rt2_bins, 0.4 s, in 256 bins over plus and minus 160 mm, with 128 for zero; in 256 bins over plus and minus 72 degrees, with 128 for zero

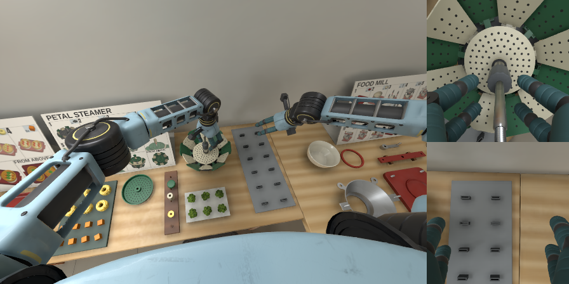R 495 -319 174, 42 2 -91, 4 -100 0, 112, tips 18 -66 131, 19 65 131, -19 65 132, -19 -65 131. L 501 -50 118, -1 0 -100, 80 60 -1, 41, tips 19 29 131, 19 -29 131, -19 -28 131, -19 28 131. Base. Head -9 57. Camera 123 -13 705, 53 -8 -84, -15 -99 0

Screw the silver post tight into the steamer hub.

0 128 128 128 128 128 128 0 128 128 128 128 128 128 128 128 128 128 128 128 131 136 127 128 128 189 161 128 128 128 128 128 128 128 128 128 128 128 128 128 128 128 128 128
